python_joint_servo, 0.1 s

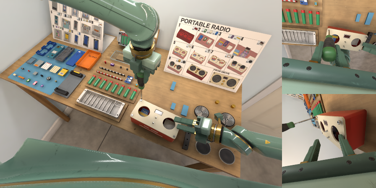R joints 51 60 -105 113 -144 -10 -78, 320 -109 104, 27 87 -42, -13 -40 -91, 49. L joints 112 18 -120 104 123 -74 78, 418 64 246, 0 1 -100, -36 -93 -1, 29. Torso joints 416. Base. Camera 108 12 638, 52 9 -85, 17 -99 0
right.servo_j([0.898, 1.048, -1.824, 1.978, -2.512, -0.182, -1.362])
right.gripper.move(0.049)
left.servo_j([1.961, 0.306, -2.097, 1.814, 2.154, -1.300, 1.366])
left.gripper.move(0.029)
torso.move(0.416)
base.move(0.000, 0.000, 0.000)

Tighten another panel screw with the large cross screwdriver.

right.servo_j([0.901, 1.045, -1.830, 1.972, -2.512, -0.178, -1.359])
right.gripper.move(0.050)
left.servo_j([2.020, 0.274, -2.173, 1.811, 2.190, -1.214, 1.762])
left.gripper.move(0.019)
